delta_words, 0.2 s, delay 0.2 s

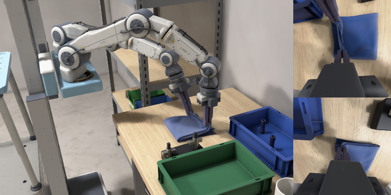R 202 652 1032, 0 100 6, -94 2 -34, 5. L 143 652 1131, 30 91 -28, -90 17 -40, 5. Camera 699, -3 45 89, 100 6 0

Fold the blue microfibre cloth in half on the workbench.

R right 6 away 2 tipaway 0 close 5 L right 3 tipaway 0 close 5
